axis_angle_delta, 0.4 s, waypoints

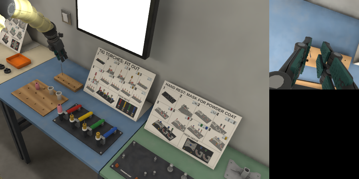R 860 58 156, 29 -4 -96, -1 -100 4, 22. Base. Camera 21 -1010 1026, 66 39 -64, 57 -81 10

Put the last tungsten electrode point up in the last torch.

position: 0.0 -0.1 -0.3; rotation: 0.32 -0.91 0.28 0.2
base: 0.0 0.0 0.0
